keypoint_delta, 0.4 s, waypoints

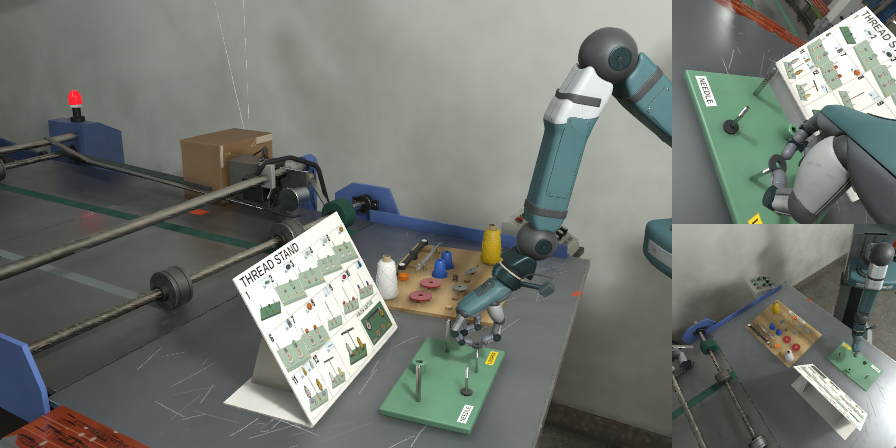R 263 682 1251, 0 100 0, -99 0 -11, 8, tips 17 30 107, 18 62 108, 6 45 63. Base. Camera 757, -1 32 95, 100 2 0

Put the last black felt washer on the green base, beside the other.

R500507501493499499509499501t500503498i501494497m500500500 B499500500
